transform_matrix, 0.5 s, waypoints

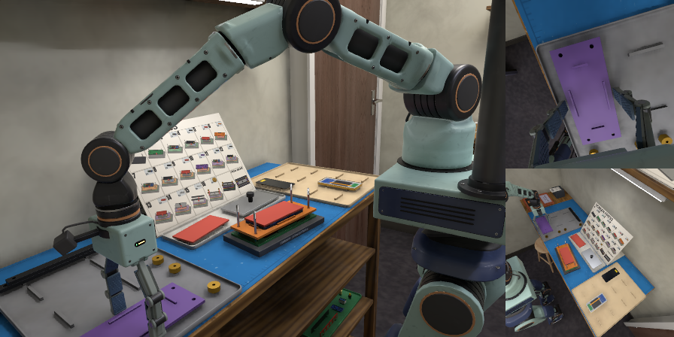R 362 534 28, 0 0 -100, 100 -3 0, 103. Base. Camera -134 818 430, 60 -75 -28, -79 -61 -5
matrix: 0.033 0.999 0.000 0.362 0.999 -0.033 -0.001 0.534 -0.001 0.000 -1.000 0.028; gripper: 0.103
base: 0.000 0.000 0.000

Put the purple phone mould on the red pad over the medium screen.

matrix: 0.033 0.999 -0.003 0.362 0.999 -0.033 -0.002 0.534 -0.002 -0.003 -1.000 0.029; gripper: 0.080
